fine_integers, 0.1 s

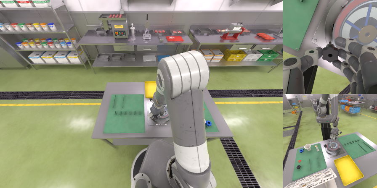R 386 222 116, 0 1 -100, 79 -62 0, 31, tips 0 -27 176, 30 20 177, 0 27 178, -30 18 176. Base. Camera 7 187 910, 55 25 -80, 41 -91 0
38634,22236,11645,-28194,-13748,-34,3110,0,-2709,17578,3034,1986,17676,0,2731,17755,-3034,1846,17630,0,0,0

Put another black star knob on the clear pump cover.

38727,22293,11436,-30456,-7887,-45,1657,0,-1819,17355,3034,1977,17681,0,1516,17445,-3034,1837,17635,13,1,4
